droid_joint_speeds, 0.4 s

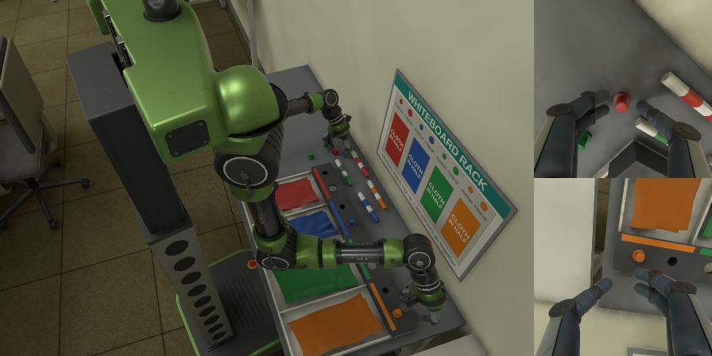R joints 35 0 102 -31 -76 -128, 400 -510 116, 0 0 -100, -7 100 0, 29, tips 0 -24 146, 12 23 147, -12 23 146. L joints 2 20 60 40 -70 98, 599 170 19, 0 0 -100, 35 -94 0, 36, tips 0 27 145, 12 -26 147, -12 -26 147. Torso joints 707. Base. Camera -95 -694 1227, 25 57 -78, 88 -46 -6

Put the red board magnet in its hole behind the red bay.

[0.00, 0.00, 0.00, 0.00, 0.00, 0.00, 0.77, 0.000, 0.000, 0.000, 0.000, 0.000, 0.000, 0.000, 0.000, 0.000, 0.00, 0.00, 0.00, 0.00, 0.00, 0.00, 0.78, 0.000, -0.012, 0.000, 0.000, 0.012, 0.000, 0.000, 0.012, 0.000, 0.000, 0.000, 0.000, 0.000]
